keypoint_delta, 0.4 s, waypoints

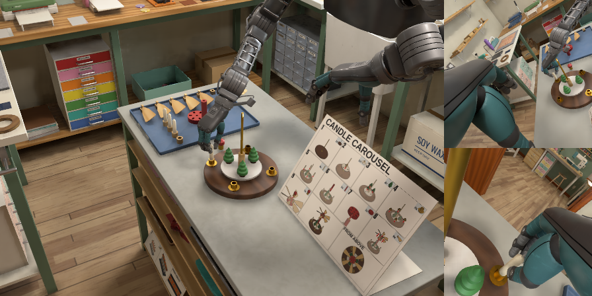R -39 861 1206, -4 100 -6, -73 -7 -68, 13, tips 15 33 124, 24 61 125, 6 61 125, -10 41 58. L 249 496 838, -14 98 11, 77 18 -61, 96, tips 15 12 123, 21 -106 124, 4 -106 125, -13 -107 122. Base. Camera 956, 0 58 81, 100 1 0

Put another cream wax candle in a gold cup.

R496468508511501513487499492t500493500i500507500m500508500r500499507 L499500500502499501501500500 B499500500
